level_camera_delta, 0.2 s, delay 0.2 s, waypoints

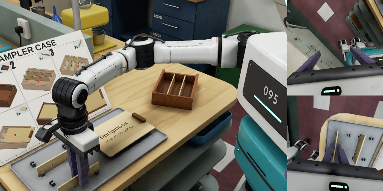R -159 608 573, -1 100 0, -72 0 69, 22. L 229 307 237, 0 100 0, -23 0 97, 128. Base. Camera 638, 1 53 85, 100 -1 0

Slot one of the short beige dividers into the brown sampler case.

R500499500500500500478 L500500500 B500500500
